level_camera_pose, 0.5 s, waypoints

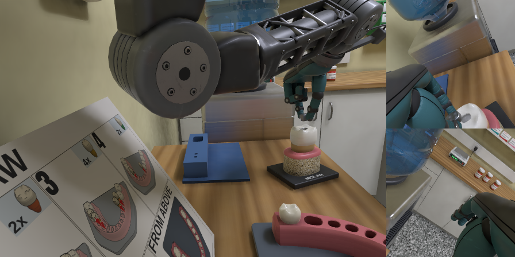R 450 -21 771, 0 100 0, 7 0 100, 96, tips 15 -12 123, 21 106 124, 4 106 125, -13 107 122. L 246 159 575, 0 100 0, 33 0 -94, 3, tips 16 -34 124, 16 -59 126, 6 -45 65, -10 -42 58. Base. Camera 323, -2 29 96, 100 8 0
R613495443500600500507500600096t500500500i500500500m500500500r500500500 L562540394500600500533500406003t500500500i500500500m500500500r500500500 B500500500

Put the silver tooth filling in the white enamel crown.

L562542396501600500529500404000t501491497i501509497r500501500
